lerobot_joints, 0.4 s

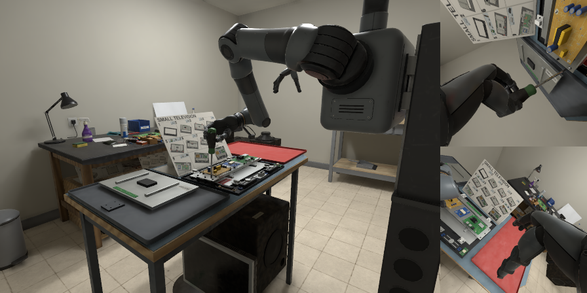R joints 5 85 23 113 -89 81 -172, 467 -310 382, 0 0 -100, 96 28 0, 96, tips 17 -13 122, 29 106 123, 6 107 125, -18 107 121. L joints 106 23 -124 100 79 -108 81, 521 163 194, -31 90 -31, -95 -29 8, 22, tips 18 -27 123, 25 -65 125, 6 -66 124, -14 -61 120. Torso joints 740. Base. Camera -131 809 370, 67 -71 -22, -73 -69 -1
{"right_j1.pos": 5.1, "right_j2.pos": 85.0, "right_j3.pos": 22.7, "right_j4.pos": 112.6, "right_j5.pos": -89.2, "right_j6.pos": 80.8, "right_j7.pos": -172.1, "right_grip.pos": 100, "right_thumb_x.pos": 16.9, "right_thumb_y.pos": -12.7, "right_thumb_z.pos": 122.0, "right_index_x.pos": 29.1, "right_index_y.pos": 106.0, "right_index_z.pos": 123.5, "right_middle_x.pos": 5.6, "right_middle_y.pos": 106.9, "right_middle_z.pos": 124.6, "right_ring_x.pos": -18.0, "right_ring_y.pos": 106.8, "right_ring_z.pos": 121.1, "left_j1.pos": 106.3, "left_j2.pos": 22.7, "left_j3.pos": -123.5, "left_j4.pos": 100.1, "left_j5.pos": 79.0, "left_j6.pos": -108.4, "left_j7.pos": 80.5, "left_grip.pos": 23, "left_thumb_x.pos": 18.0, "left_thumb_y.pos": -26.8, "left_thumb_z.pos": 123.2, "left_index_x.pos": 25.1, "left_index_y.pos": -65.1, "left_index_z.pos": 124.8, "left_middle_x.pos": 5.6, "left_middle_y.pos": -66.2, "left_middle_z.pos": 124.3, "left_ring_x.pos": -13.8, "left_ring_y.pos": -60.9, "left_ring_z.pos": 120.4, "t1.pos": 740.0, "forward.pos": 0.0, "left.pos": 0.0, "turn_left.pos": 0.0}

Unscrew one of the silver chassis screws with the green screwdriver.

{"right_j1.pos": 5.4, "right_j2.pos": 85.2, "right_j3.pos": 22.7, "right_j4.pos": 112.4, "right_j5.pos": -88.9, "right_j6.pos": 81.0, "right_j7.pos": -172.1, "right_grip.pos": 100, "right_thumb_x.pos": 16.8, "right_thumb_y.pos": -12.6, "right_thumb_z.pos": 122.0, "right_index_x.pos": 29.1, "right_index_y.pos": 105.9, "right_index_z.pos": 123.5, "right_middle_x.pos": 5.6, "right_middle_y.pos": 106.9, "right_middle_z.pos": 124.6, "right_ring_x.pos": -18.0, "right_ring_y.pos": 106.8, "right_ring_z.pos": 121.1, "left_j1.pos": 112.2, "left_j2.pos": 25.7, "left_j3.pos": -129.1, "left_j4.pos": 114.8, "left_j5.pos": 66.3, "left_j6.pos": -101.1, "left_j7.pos": 81.4, "left_grip.pos": 8, "left_thumb_x.pos": 22.0, "left_thumb_y.pos": -61.1, "left_thumb_z.pos": 109.1, "left_index_x.pos": 24.2, "left_index_y.pos": -46.1, "left_index_z.pos": 118.2, "left_middle_x.pos": 5.6, "left_middle_y.pos": -52.3, "left_middle_z.pos": 118.5, "left_ring_x.pos": -13.9, "left_ring_y.pos": -57.7, "left_ring_z.pos": 119.1, "t1.pos": 738.1, "forward.pos": 0.0, "left.pos": 0.0, "turn_left.pos": 0.0}
